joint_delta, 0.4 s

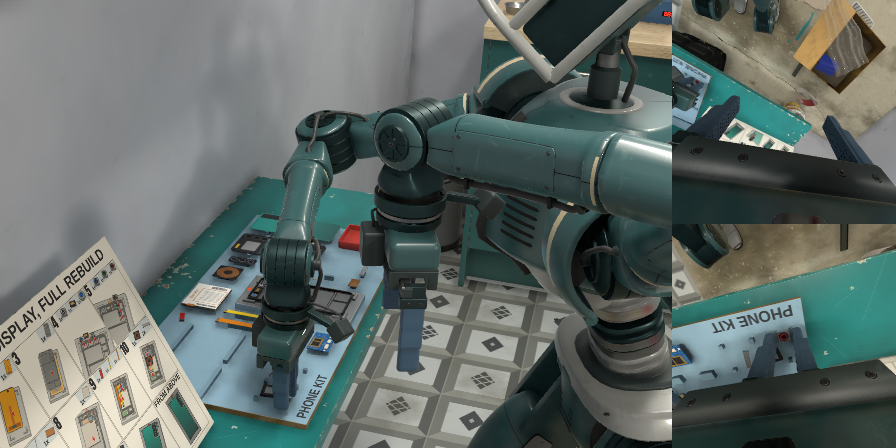R joints 76 16 -98 94 -104 80 -79, 411 -9 812, 0 0 -100, 35 94 0, 23. L joints -6 123 27 128 -53 84 -134, 307 282 1098, 0 0 -100, 0 100 0, 110. Torso joints 380. Base. Camera 456 1147 1625, -8 -90 -43, -100 7 4

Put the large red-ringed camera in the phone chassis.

R500500500500500500500487 B500500500
